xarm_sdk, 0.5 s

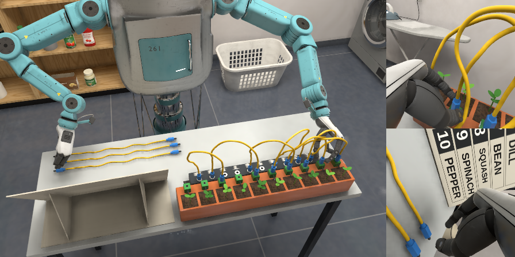R 391 -450 54, 3 -57 -82, 100 1 3, 12, tips 15 27 124, 16 66 125, 6 43 74. L 612 449 115, 56 -49 -67, -68 -73 -3, 11, tips 15 -29 124, 16 -65 125, 7 -44 74. Base. Camera 1203 -108 987, -68 13 -72, 20 98 -1
right.set_servo_cartesian([391.2, -450.1, 54.2, 178.2, 35.0, 89.8])
right.set_gripper_position(106)
right.move_thumb(15.1, 27.3, 123.9)
right.move_index(15.5, 65.5, 125.3)
right.move_middle(6.4, 43.1, 74.1)
left.set_servo_cartesian([611.8, 448.6, 114.8, -177.9, -48.1, -44.4])
left.set_gripper_position(95)
left.move_thumb(14.6, -28.7, 124.3)
left.move_index(15.5, -64.7, 125.5)
left.move_middle(6.6, -44.1, 73.7)
base.move(0.0, 0.0, 0.0)

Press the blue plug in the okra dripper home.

right.set_servo_cartesian([391.1, -450.1, 54.1, 178.2, 35.0, 89.8])
right.set_gripper_position(108)
right.move_thumb(15.4, 27.2, 123.8)
right.move_index(15.4, 65.7, 125.3)
right.move_middle(6.1, 43.4, 73.6)
left.set_servo_cartesian([612.9, 445.8, 113.6, -177.9, -48.1, -44.3])
left.set_gripper_position(12)
left.move_thumb(15.4, -36.4, 124.3)
left.move_index(15.4, -62.5, 124.8)
left.move_middle(6.6, -44.0, 73.4)
base.move(0.0, 0.1, 0.0)
